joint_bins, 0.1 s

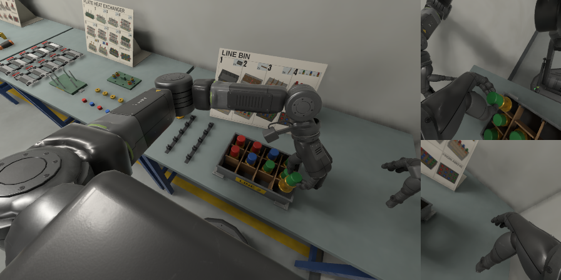R joints 63 78 -72 123 -127 61 -128, 425 -332 1025, 0 0 -100, 100 1 0, 96, tips 15 -12 123, 21 106 124, 4 106 125, -13 107 122, -28 104 102. L joints 71 13 -78 96 97 -70 -43, 327 -100 1022, 0 0 -100, 50 87 0, 24, tips 15 -28 124, 24 -67 125, 7 -66 125, -10 -43 56, -22 -41 51. Torso joints 396. Base. Head 28 56. Camera 55 31 1476, 49 26 -83, 47 -88 0

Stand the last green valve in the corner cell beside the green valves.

128 128 128 128 128 128 128 255 128 128 128 128 128 128 128 128 128 128 128 128 128 128 128 123 130 127 126 127 131 122 22 128 128 128 128 128 128 128 128 128 128 128 128 128 128 128 128 128 128 128 128 128
